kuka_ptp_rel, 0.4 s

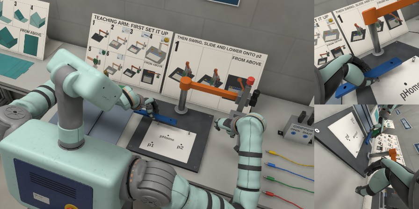R joints 19 58 26 114 116 -105 -23, 477 -399 928, 40 -17 -90, 38 92 0, 43, tips 13 11 104, 17 67 106, 4 67 105. L joints 83 28 -65 109 65 -97 135, 494 -103 886, 1 -43 -90, -100 -3 0, 17, tips 12 -24 105, 18 -53 106, 3 -54 105. Torso joints 166. Base. Camera -292 -337 1753, 69 20 -70, 34 -94 6

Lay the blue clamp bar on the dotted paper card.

R: PTP_REL {A1 0.07, A2 0.18, A3 0.00, A4 0.16, A5 0.09, A6 0.01, A7 0.23}
R: GRIP(43.5)
L: PTP_REL {A1 3.79, A2 -11.92, A3 -2.43, A4 -12.76, A5 -2.79, A6 1.76, A7 0.62}
L: GRIP(2.1)
